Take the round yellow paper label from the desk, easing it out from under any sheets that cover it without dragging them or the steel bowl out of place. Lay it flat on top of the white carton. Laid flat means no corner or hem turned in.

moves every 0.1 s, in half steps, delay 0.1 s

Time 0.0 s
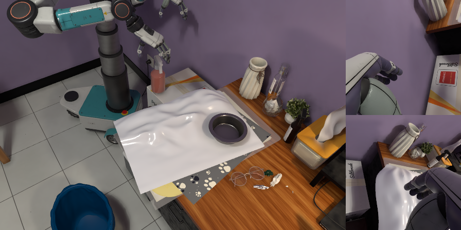C548 R490656470500600500599500485093t515490622i521603619m504605623r487605619l472601598e384615461 L508657551500600500401500515093t515510622i521397619m504395623r487394619l472399598e453663610

hold
Rm500499500
Ri498500500m500485501r500493502l500498501
Ri496500500m500461494r500464501l501481507
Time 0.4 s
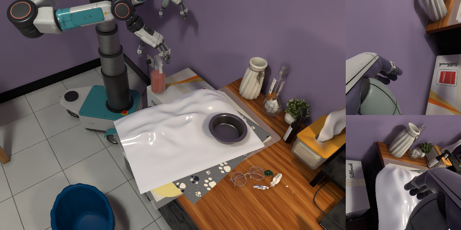C548 R490656470500600500599500485093t515490622i521603619m504604623r487605620l472601598e384615461 L508657551500600500401500515093t515510622i521397619m504395623r487394619l472399598e453663610

Ri495500500m501443477r501442485l504457503
Rm502449466r503440464l509440482
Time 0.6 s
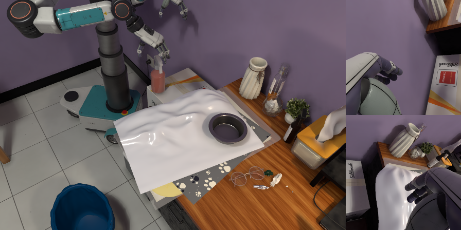C548 R490656470500600500599500485085t515490622i518603619m504577621r487582623l472590603e384615461 L508657551500600500401500515093t515510622i521397619m504395623r487394619l472399598e453663610

Rm502471471r504462462l509452467
Rm501489484r503484472
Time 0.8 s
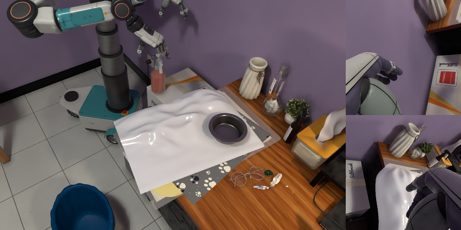C548 R490656470500600500599500485068t515490622i516603619m505542598r490540598l477547595e384615461 L508657551500600500401500515093t515510622i521397619m504395623r487394619l472399598e453663610

Rm501497494l502495487
Rl502499498
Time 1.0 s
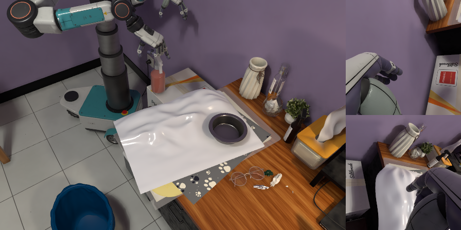C548 R490656470500600500599500485065t515490622i516603619m506537589r491532582l481533574e384615461 L508657551500600500401500515093t515510622i521397619m504395623r487394619l472399598e453663610

R498488475496500500500l501499498 L500500504497504495500e506504520
R498472437487500499500m500500499r500500498 L503500512493510485500e515506554
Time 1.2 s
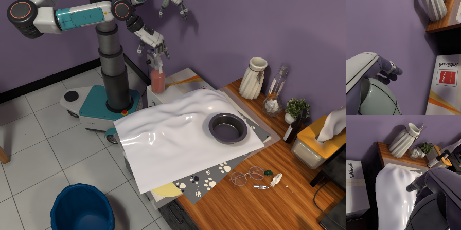C548 R490656469500600500599500485065t515490622i516603619m506536588r491532580l481533574e384615461 L508657551500600500401500516093t515510622i521397619m504395623r487394619l472399598e453663610

R498462414483498499500 L503500517490514480500e511508571
R498460407483498499500l501500498 L503500517489514479500e497508570
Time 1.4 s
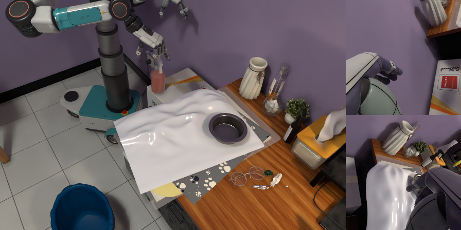C548 R489652460501600494599498485065t515490622i516603619m506536587r492531579l481532572e384614460 L509657553507600497402508520093t515510622i521397619m504395623r487394619l472399598e455664615

R497460405483498499500l501500499 L503500517490514480500
R497460405480500498500 L505500516490516480500
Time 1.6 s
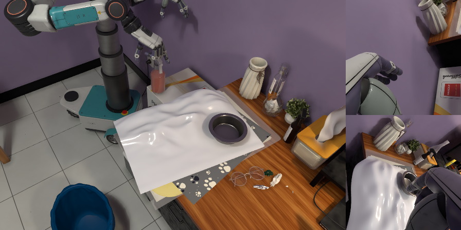C548 R489648450501599488599497486065t515490622i516603619m506536587r492532578l481532571e384613460 L509657554515599492405516525093t515510622i521397619m504395623r487394619l472398598e455665623

R498460407480500498500 L505502516490516480500e474504564
R498458407481498500500 L504502518489514479500e468504562
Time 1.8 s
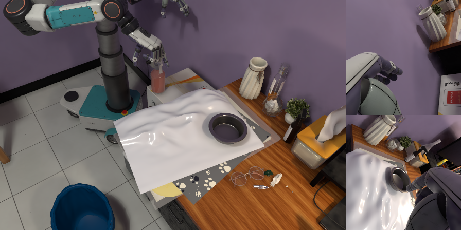C548 R489643439502598480599496486065t515490622i516603619m506536587r492532578l481532571e384612459 L510657556521597487408524530093t515510622i521397619m504395623r487394619l472398598e453665630

R498460407481498500500 L503500517489514479500e476500567
R498460407480500498500 L505500516489514479500
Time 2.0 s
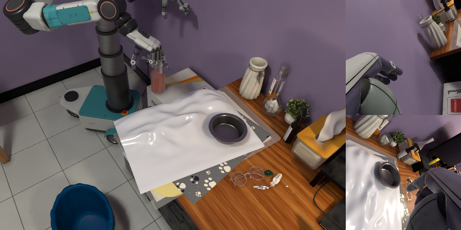C548 R489639428502597474599495488065t515490622i516603619m506536587r492532578l481532571e385610458 L511658557528594482412533534093t515510622i521397619m504395623r487394619l472398598e450665637

R498460407482500497500 L506500517489514479500
R498460407483500499500 L504502518490516480500
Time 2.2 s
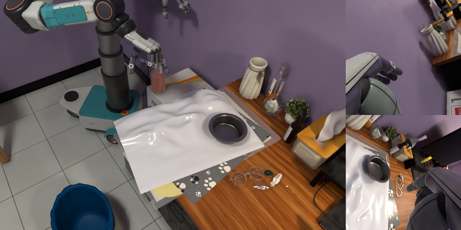C548 R489634418503594467599493488065t515490622i516603619m506536587r492532578l481532571e387608457 L512657559535591476417541537093t515510622i521397619m504395623r487394619l472398598e448665645

R498460407480498498500e519476486 L505502516490516480500
R498460407480498498500e518474487 L505502516489514479500
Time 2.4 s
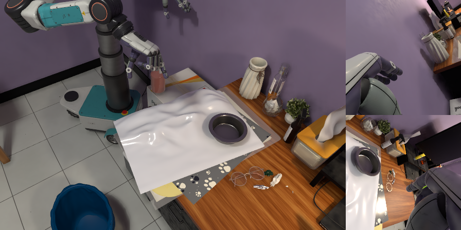C548 R488630407503592461599492489065t515490622i516603619m506536587r492532578l481532571e389606455 L513657560540587471423549541093t515510622i521397619m504395623r487394619l472398598e447663653

R497462408480500498500e524476485 L506502517489514479500
R498460407480500498500e524472485 L506502517490514480500
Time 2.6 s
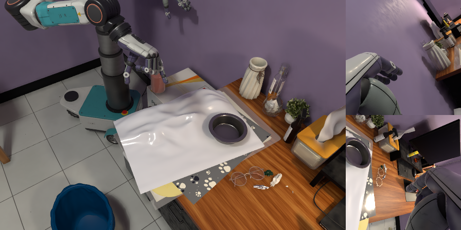C548 R488626396504589455599491491065t515490622i516603619m506536587r492532578l481532571e391603454 L514657562545582465429557542093t515510622i521397619m504395623r487394619l472398598e445661660

R498460407480500498500 L506502517490514480500
R497460408481498500500 L505502516489516479500
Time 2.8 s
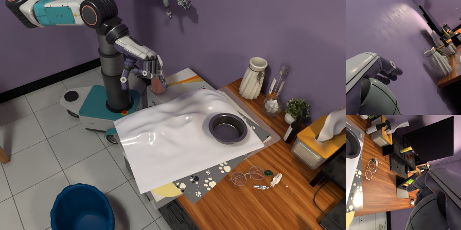C548 R488621386504586449599490491065t515490622i516603619m506536587r492532578l481532571e394600452 L514657564549577460436563544093t515510622i521397619m504395623r487394619l472398598e444659666

R495462406483498499500 L505502516489516479500
R498462407482500497500 L506502517487514480500
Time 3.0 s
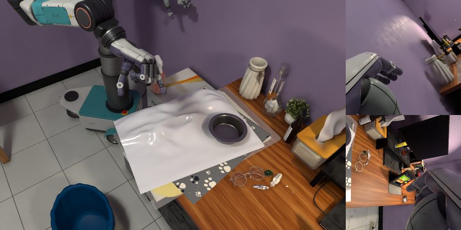C548 R488617375505582443599489493065t515490622i516603619m506536587r492532578l481532571e397597450 L515658565552571453445570545093t515510622i521397619m504395623r487394619l472398598e442656671

R500472432485500498500 L506502513492510486500
R498486471
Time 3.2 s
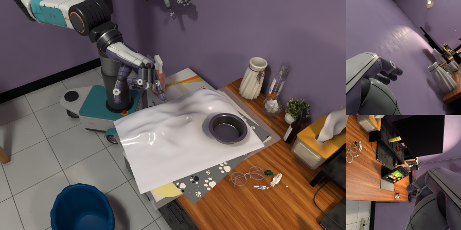C548 R487613365506578438599488494065t515490622i516603619m506536587r492532578l481532571e402592449 L516658567555565448452576544093t515510622i521397619m504395623r487394619l472398598e439655673

L500500500499502498500
hold
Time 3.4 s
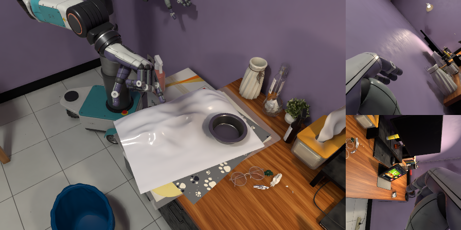C548 R487612363506577437599488494065t515490622i516603619m506536587r492532578l481532571e403590448 L516658567555565447453576545093t515510622i521397619m504395623r487394619l472398598e438655674

hold
hold
R500504500 L500504500
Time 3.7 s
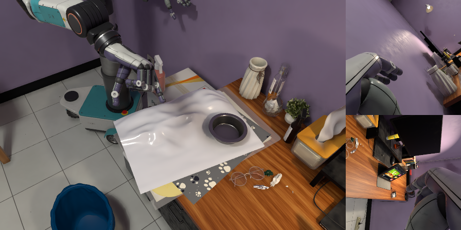C548 R487612363506577437599488494065t515490622i516603619m506536587r492532578l481532571e403591448 L516658567555564446454577545093t515510622i521397619m504395623r487394619l472398598e438655674

R500514500e506526501 L500514500e487522491
R500530500e510554501 L498530501e482542486
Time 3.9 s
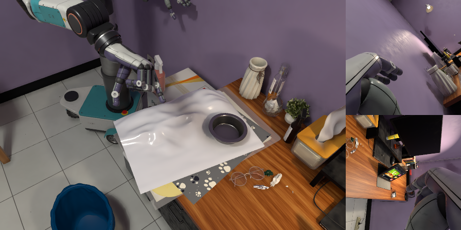C548 R487612363506577437599488494065t515490622i516603619m506536587r492532578l481532571e403591448 L516658567555564446454577545093t515510622i521397619m504395623r487394619l472398598e438655674

R500544500e513570501 L498542501e482550486
R500552500e512574504 L500550500e479550485
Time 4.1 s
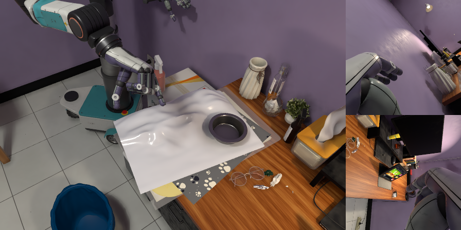C548 R487616363506577437599488494065t515490622i516603619m506536587r492532578l481532571e404596448 L516662567555564446454577545093t515510622i521397619m504395623r487394619l472398598e436659672

R501550502e512568504 L500550500e484548486
R500546500e511564503 L500546500e489546490
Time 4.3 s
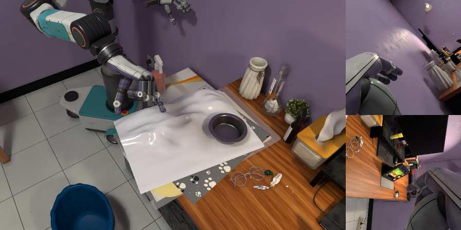C548 R487621363506577437599488494065t515490622i516603619m506536587r492532578l481532571e405605449 L516667567555564446454577545093t515510622i521397619m504395623r487394619l472398598e433665671

R500540500e513560501 L500540500e493544493
R500538500e513558501 L500538500e494542494
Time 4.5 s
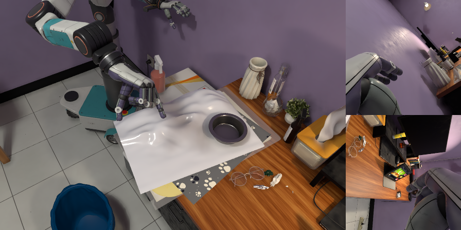C548 R488627363506577437599488494065t515490622i516603619m506536587r492532578l481532571e406612449 L516672567555564446454577545093t515510622i521397619m504395623r487394619l472398598e432670670

R500538500e513556501 L498540501e494542494
R498538501e513558501 L498540501e494544494
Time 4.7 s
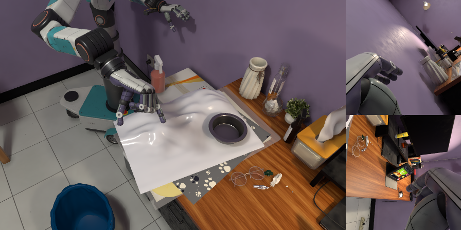C548 R488631363506577437599488494065t515490622i516603619m506536587r492532578l481532571e408618449 L516677567555564446454577544093t515510622i521397619m504395623r487394619l472398598e431675669

R498538501e514562503 L500540500e493544493
R500536500e517560504 L500536500e493542493
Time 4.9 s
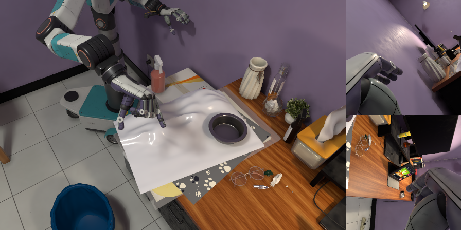C548 R487636363506577437599488494065t515490622i516603619m506536587r492532578l481532571e409625449 L516682567555564446454577544093t515510622i521397619m504395623r487394619l472398598e431679669

R500530500e517554501 L500528500e496542493
R498514501e514540500 L500514500e497532495
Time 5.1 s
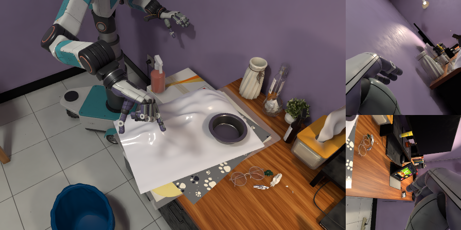C548 R488640363506577437599488494065t515490622i516603619m506536587r492532578l481532571e411632450 L516686567555564446454577544093t515510622i521397619m504395623r487394619l472398598e430684668

Re510520501
hold
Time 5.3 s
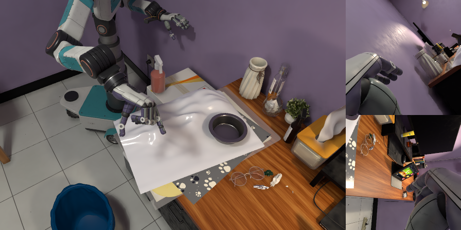C548 R487642363506577437599488494065t515490622i516603619m506536587r492532578l481532571e413636450 L516688567555564446454577545093t515510622i521397619m504395623r487394619l472398598e429688667

hold
hold
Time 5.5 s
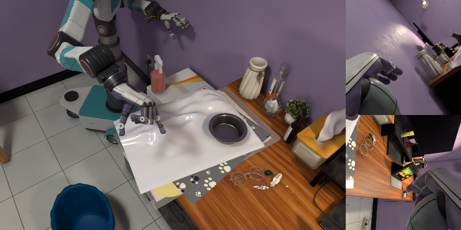C548 R487641363506577437599487494065t515490622i516603619m506536587r492532578l481532571e413637450 L516687567555564446454577544093t515510622i521397619m504395623r487394619l472398598e430688667

hold
R500502500 L498504501
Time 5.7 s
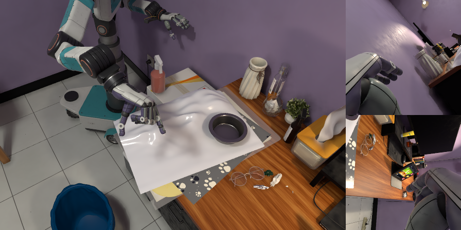C548 R487642363506577437599488494065t515490622i516603619m506536587r492532578l481532571e413637450 L516687567555564446454577544093t515510622i521397619m504395623r487394619l472398598e429688667

R500512500e506518501 L500514500e495512496
R500526500e511536503 L500526500e494528494
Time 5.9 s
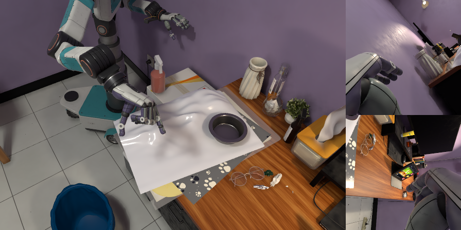C548 R487642363506577437599488494065t515490622i516603619m506536587r492532578l481532571e413637450 L516688567555564446454577544093t515510622i521397619m504395623r487394619l472398598e429688667

R503540501e513550501 L500538500e495538496
R501546502e511554503 L500546500e494542494
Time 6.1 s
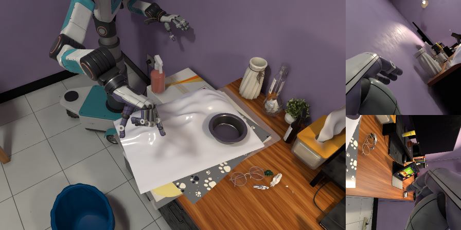C548 R487645363506577437599488494065t515490622i516603619m506536587r492532578l481532571e414641450 L516691567555564447454577545093t515510622i521397619m504395623r487394619l472398598e429691667

R500550500499500503500e511556503 L500552500e491542494
R500550500e511554503 L498550501501500502500e492540495
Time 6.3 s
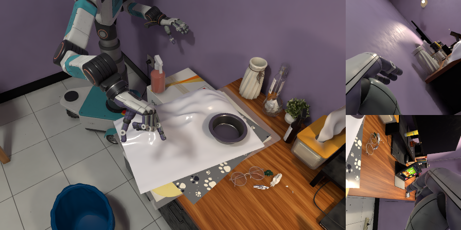C548 R488650363506577437599488494065t515490622i516603619m506536587r492532578l481532571e415647450 L516696567555564447454577545093t515510622i521397619m504395623r487394619l472398598e428695666

R500544500500500500500e508550502 L500542500e496538498
R498538501e507546500 L500536500e499538498
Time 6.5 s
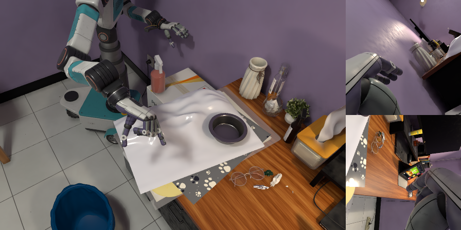C548 R488656363505577437599489494065t515490622i516603619m506536587r492532578l481532571e417653451 L516702567554565447453576545093t515510622i521397619m504395623r487394619l472398598e427700666

R500536500e507546500 L500536500e499538498
R500540500e508546502 L500540500e496538498
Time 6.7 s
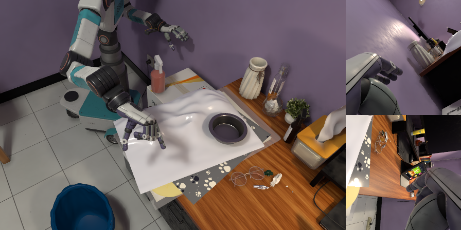C548 R488660363505577437599488494065t515490622i516603619m506536587r492532578l481532571e417658451 L516706567554565447453576545093t515510622i521397619m504395623r487394619l472398598e427704665

R500536500e507544500 L500538500e497536499
R500536500e507544500 L498536501e497536499
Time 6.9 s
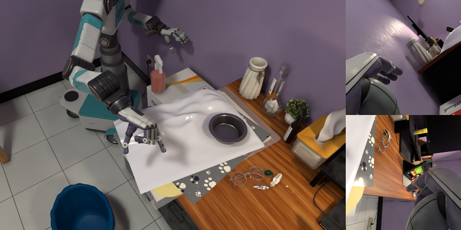C548 R488665363505577437599488494065t515490622i516603619m506536587r492532578l481532571e418664451 L516711567554565447453576545093t515510622i521397619m504395623r487394619l472398598e427708665

R500536500e509546499 L499536503e497538499
R498542501e510550501 L500540500e496540498
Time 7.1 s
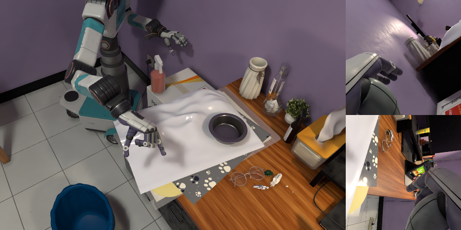C548 R488669363505577437599488494065t515490622i516603619m506536587r492532578l481532571e419668451 L516715567554565447453576545093t515510622i521397619m504395623r487394619l472398598e426712665

R498540501e508550502 L500540500e498538497
R500538500e508546502 L500540500e496538498
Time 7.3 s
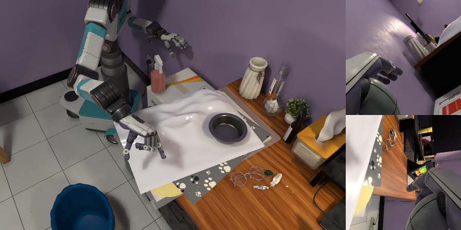C548 R488674363505577437599489494065t515490622i516603619m506536587r492532578l481532571e420674451 L516719567554565447453576545093t515510622i521397619m504395623r487394619l472398598e426717665

R500534500e510546501 L500536500e498538497
R498528501e511544498 L500528500499500498500e499538498
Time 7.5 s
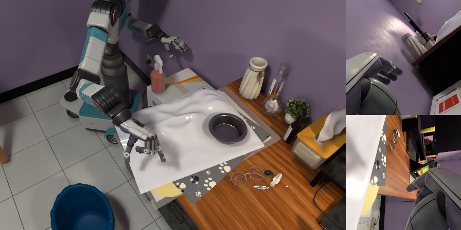C548 R488678363505577437599488494065t515490622i516603619m506536587r492532578l481532571e421679451 L516724567554565447453576545093t515510622i521397619m504395623r487394619l472398598e426721664

R498514501e508530497 L500514500e500528500
R498502501499500498500 Le499512498
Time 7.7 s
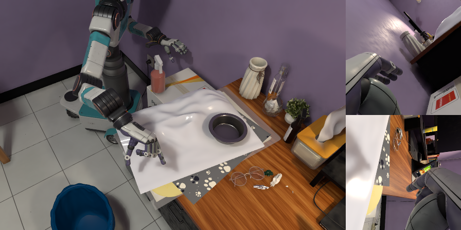C548 R488681363505577437599488494065t515490622i516603619m506536587r492532578l481532571e422684451 L516727567555565447454576545093t515510622i521397619m504395623r487394619l472398598e425725664

hold
hold
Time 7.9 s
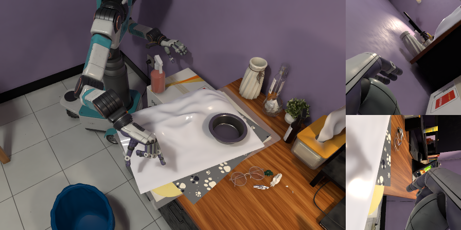C548 R487682363506577436599488494065t515490622i516603619m506536587r492532578l481532571e423686451 L516727567555564447454577545093t515510622i521397619m504395623r487394619l472398598e426727664

R500504500
hold
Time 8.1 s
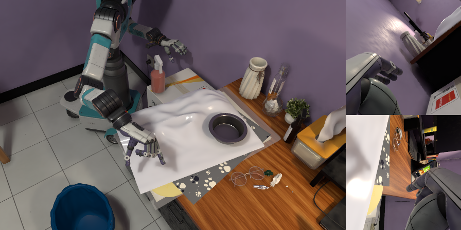C548 R487681363506577436599487494065t515490622i516603619m506536587r492532578l481532571e423686451 L516727567555564447454577545093t515510622i521397619m504395623r487394619l472398598e425727664

R501508494
R507532481
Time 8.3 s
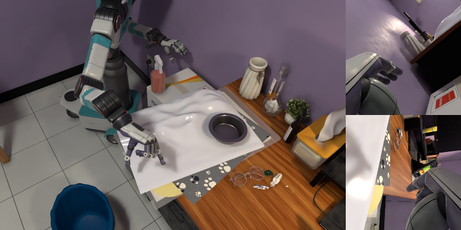C548 R487682363506577436599487494065t515490622i516603619m506536587r492532578l481532571e423686451 L516727567555564447454577545093t515510622i521397619m504395623r487394619l472398598e425727664

R512552471
R513560468
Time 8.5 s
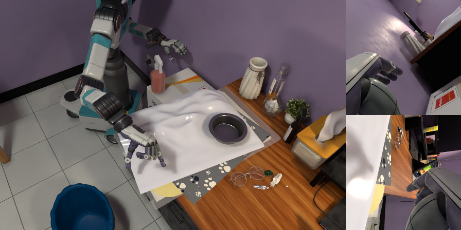C548 R488685361506577436599488494065t515490622i516603619m506536587r492532578l481532571e423686451 L516727567555564447454577545093t515510622i521397619m504395623r487394619l472398598e425727664

R512560466501500502500
R514560465
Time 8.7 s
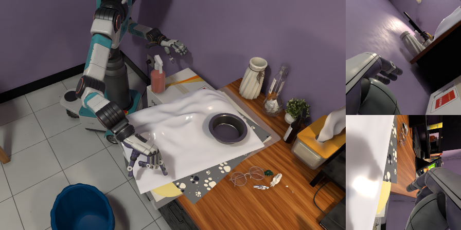C548 R490691358506577436599488494065t515490622i516603619m506536587r492532578l481532571e425686451 L516728567555564447454577545093t515510622i521397619m504395623r487394619l472398598e425727664

R511554469
R504544483
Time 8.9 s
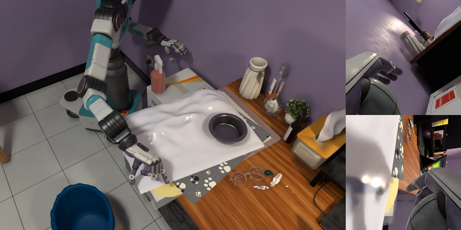C548 R491698354505578437599489494065t515490622i516603619m506536587r492532578l481532571e427685450 L516728567555564447454577545093t515510622i521397619m504395623r487394619l472398598e425727664

R494534494
R488524496
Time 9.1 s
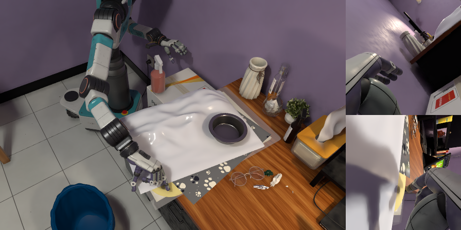C548 R492703352505577437599489494065t515490622i516603619m506536587r492532578l481532571e429685450 L516728567555564447454577545093t515510622i521397619m504395623r487394619l472398598e425727664

R481516493
R478514490
